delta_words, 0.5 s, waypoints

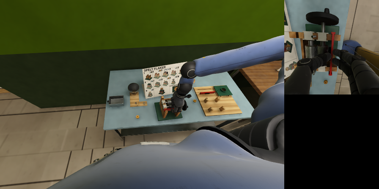R 240 738 354, 0 100 -2, 13 -2 -99, 1, tips 0 -12 176, 15 12 178, -15 12 178. Base. Camera 894, 0 84 54, 100 0 0

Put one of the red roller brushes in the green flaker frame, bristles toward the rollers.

R down 4 close 1t500508497i500493497m500493497 B500500500
